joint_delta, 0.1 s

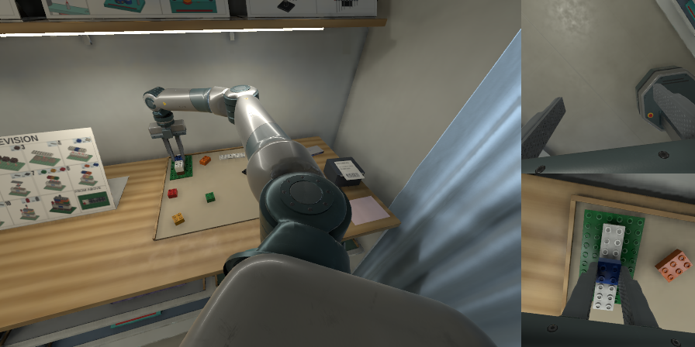R joints 89 62 -94 65 -88 85 -121, 638 -624 68, 0 0 -100, -84 -55 0, 30. L joints 142 63 -111 91 114 -116 29, 495 489 425, 0 0 -100, 0 -100 0, 128. Torso joints 625. Base. Head -72 41. Camera 80 -81 578, 22 -72 -66, -95 -30 0

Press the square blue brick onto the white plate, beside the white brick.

R496501500500500496499470 B500500500
